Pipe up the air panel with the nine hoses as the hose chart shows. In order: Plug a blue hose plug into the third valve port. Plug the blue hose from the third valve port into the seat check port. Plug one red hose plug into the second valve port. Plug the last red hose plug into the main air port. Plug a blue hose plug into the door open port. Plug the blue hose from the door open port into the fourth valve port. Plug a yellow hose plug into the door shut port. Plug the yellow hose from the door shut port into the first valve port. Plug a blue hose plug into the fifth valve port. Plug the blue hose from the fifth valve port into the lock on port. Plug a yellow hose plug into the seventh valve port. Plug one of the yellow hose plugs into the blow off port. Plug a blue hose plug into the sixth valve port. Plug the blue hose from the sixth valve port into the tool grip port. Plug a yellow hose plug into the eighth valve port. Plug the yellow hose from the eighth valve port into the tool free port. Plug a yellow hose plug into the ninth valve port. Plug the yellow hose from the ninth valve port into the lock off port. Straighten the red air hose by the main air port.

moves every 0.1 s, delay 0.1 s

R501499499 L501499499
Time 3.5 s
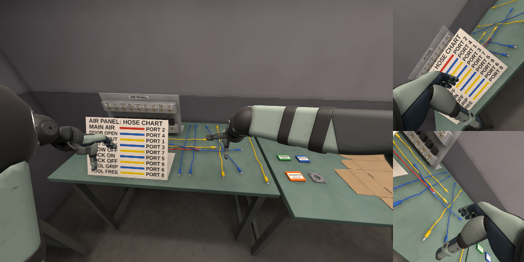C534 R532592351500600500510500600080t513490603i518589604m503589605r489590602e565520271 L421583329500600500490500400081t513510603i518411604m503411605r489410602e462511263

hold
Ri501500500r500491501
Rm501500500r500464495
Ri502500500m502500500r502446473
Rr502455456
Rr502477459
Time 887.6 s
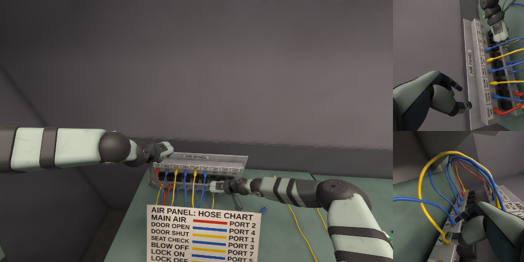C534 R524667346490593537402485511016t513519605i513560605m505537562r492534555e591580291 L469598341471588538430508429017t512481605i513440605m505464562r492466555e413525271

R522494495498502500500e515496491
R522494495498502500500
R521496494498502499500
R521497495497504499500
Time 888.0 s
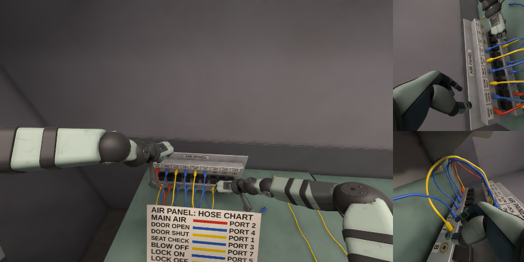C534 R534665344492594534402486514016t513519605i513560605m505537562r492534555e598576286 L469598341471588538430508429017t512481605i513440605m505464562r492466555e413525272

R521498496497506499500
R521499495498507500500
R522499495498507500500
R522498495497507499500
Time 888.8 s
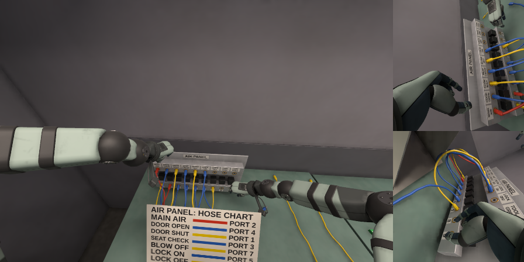C534 R552663341499596528406490533016t513519605i513560605m505537562r492534555e607572279 L469597341471588538430507429017t512481605i513440605m505464562r492466555e413524271

R521498497498507499500
R520500496497507499500
R519498496497507499500
R519499496497507499500
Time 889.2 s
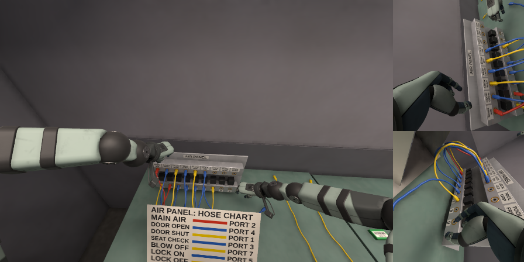C534 R562663340503597523411492544016t513519605i513560605m505537562r492534555e612572274 L469598341471588538430507429017t512481605i513440605m505464562r492466555e413525272

R518500496498507500500e507502491
R518500496498507500500 Le501500501
R518500495498507500500
R518500497499508500500
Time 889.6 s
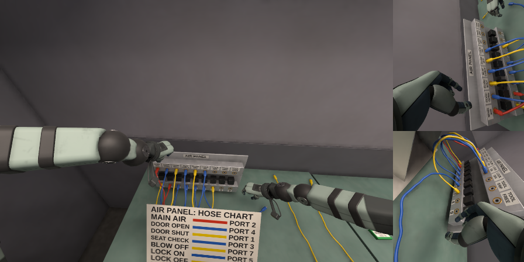C534 R570663338505598520416494553016t513519605i513560605m505537562r492534555e615571270 L468598341471588538430508429017t512481605i513440605m505464562r492466555e413525271

R518503496499508500500e507505491
R519502496499507500500
R519503496498507500500
R518503496499507500500
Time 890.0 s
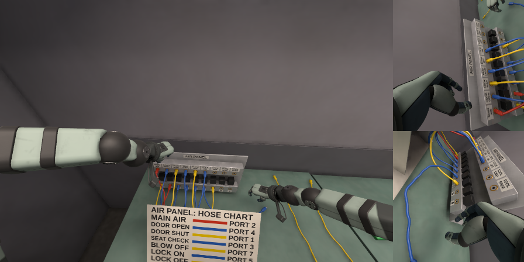C534 R578665337507598517422495562016t513519605i513560605m505537562r492534555e617573266 L468598341471588538430507429017t512481605i513440605m505464562r492466555e413525272

R518504495499507500500
R517505495499507500500
R517506496498508500500
R516507497499508500500
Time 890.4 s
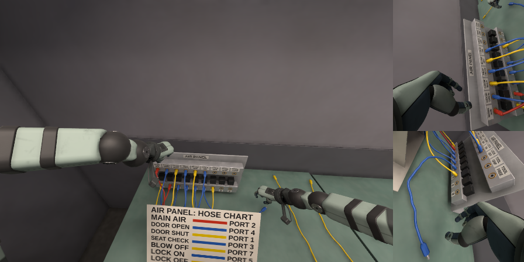C534 R584667336508599515428495569016t513519605i513560605m505537562r492534555e619574264 L468598341471588538430507429017t512481605i513440605m505464562r492466555e413525272

R515507497499507500500
R513508497499507500500
R511509497499507500500
R508509498499507500500
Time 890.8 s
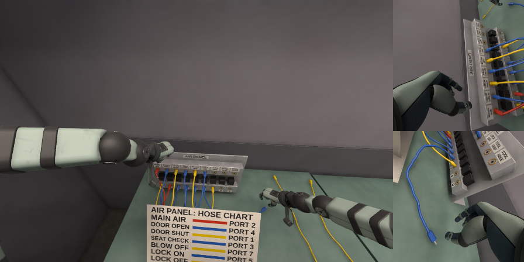C534 R591671335509599512436497577016t513519605i513560605m505537562r492534555e620575262 L468598341471588538430507429017t512481605i513440605m505464562r492466555e413525272

R506509498499508500500
R504510498499507500500
R502511499499506500500
R500514499
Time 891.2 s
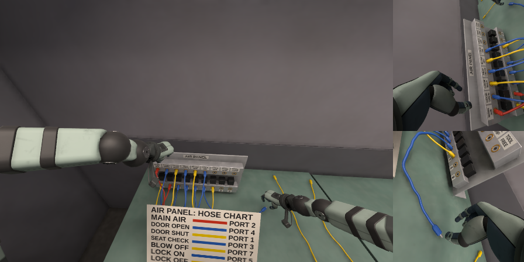C534 R594675334510599509445498583016t513519605i513560605m505537562r492534555e620577262 L468598341471588538430507429017t512481605i513440605m505464562r492466555e413525272

R500516499
R499517499500500499500
R499516499
R499512499e497511504
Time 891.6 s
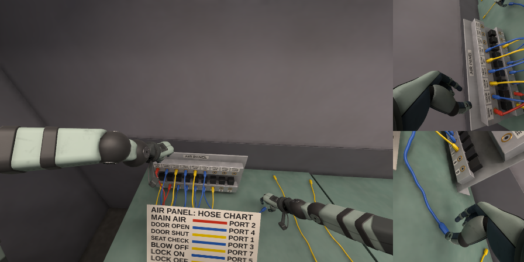C534 R594683334511599508446499584016t513519605i513560605m505537562r492534555e618582266 L468598341471588538430507429017t512481605i513440605m505464562r492466555e413525272

R500508499
R500504499
hold
hold
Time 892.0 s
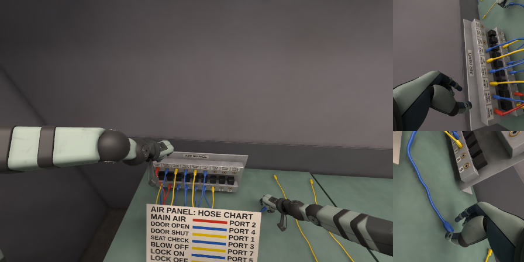C534 R594685335511599509446499584016t513519605i513560605m505537562r492534555e617583266 L469597341471588538430508429017t512481605i513440605m505464562r492466555e413525271

hold
hold
hold
R499501499
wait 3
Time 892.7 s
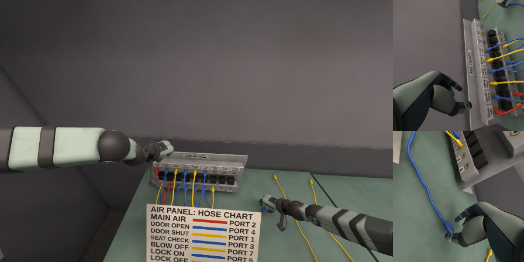C534 R594685335511599509446499584016t513519605i513560605m505537562r492534555e617584267 L468597341471588538430507429017t512481605i513440605m505464562r492466555e413525271

R499502499
hold
R499501499500501500500
hold
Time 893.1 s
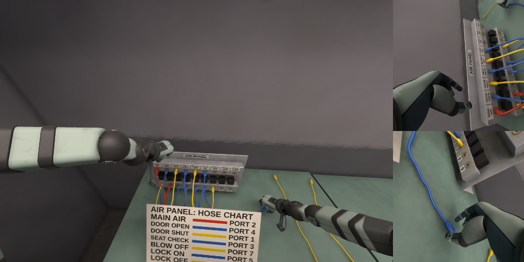C534 R594686335511599509446499584016t513519605i513560605m505537562r492534555e617584267 L468597341471588538430507429017t512481605i513440605m505464562r492466555e413525271

R498500499500501500500
R499501500500502500500
R499502500500502501500
R500502500500502500500
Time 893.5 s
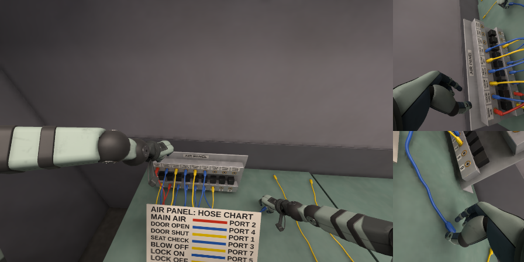C534 R594687335511599508448499586016t513519605i513560605m505537562r492534555e617585267 L468597341471588538430507429017t512481605i513440605m505464562r492466555e413525271

R500502500500502500500
R499502499
R499503499
R499504499
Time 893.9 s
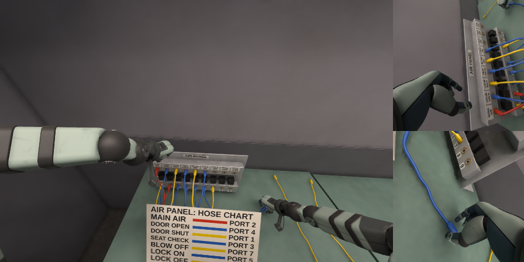C534 R594688335511599508450499587016t513519605i513560605m505537562r492534555e616586268 L468597341471588538430507429017t512481605i513440605m505464562r492466555e413525271

R500504499
R500502499
R499499499
hold
hold
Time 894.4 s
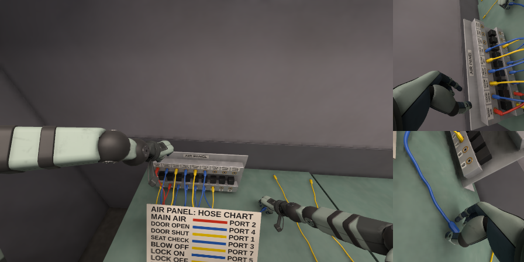C534 R594689335511599508450499587016t513519605i513560605m505537562r492534555e616587268 L469597341471588538430508429017t512481605i513440605m505464562r492466555e413525271

hold
R500499499
hold
Rt500501500i500501501
Rt500505500i500497501
Rt500506500i500496500
Ri500494500
